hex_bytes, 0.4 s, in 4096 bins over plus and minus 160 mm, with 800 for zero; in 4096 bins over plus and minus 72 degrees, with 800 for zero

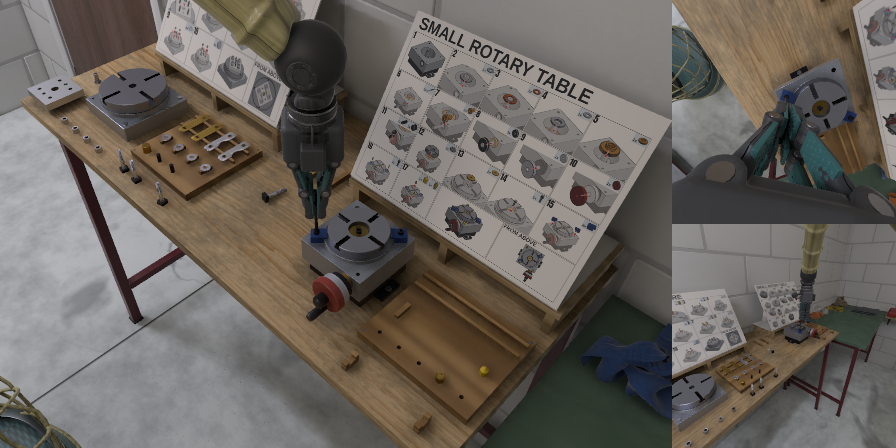R -29 612 651, 0 100 1, 100 0 3, 4. Base. Camera 1650, 0 71 70, 100 0 0

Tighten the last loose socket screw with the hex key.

8037E88008027FA8DFFFF800800800
